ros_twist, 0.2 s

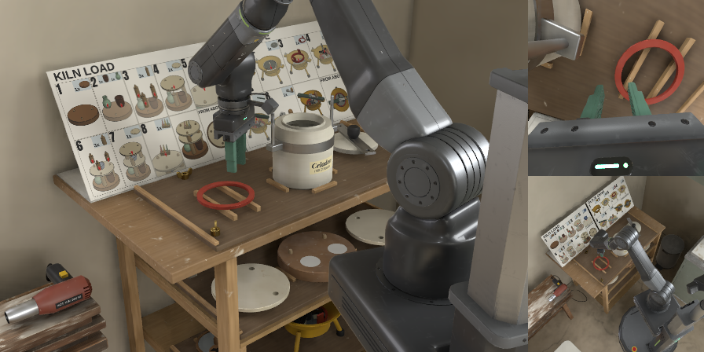R 576 176 898, 0 0 -100, -76 65 0, 36. Base. Camera -675 499 1473, 86 -27 -43, -30 -95 -1

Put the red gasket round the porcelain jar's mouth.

twist: {linear: {x: -0.004, y: 0.000, z: -0.011}, angular: {x: 0.00, y: 0.00, z: 0.00}}
gripper: {position: 0.036}
cmd_vel: {linear: {x: 0.000, y: 0.000}, angular: {z: 0.00}}
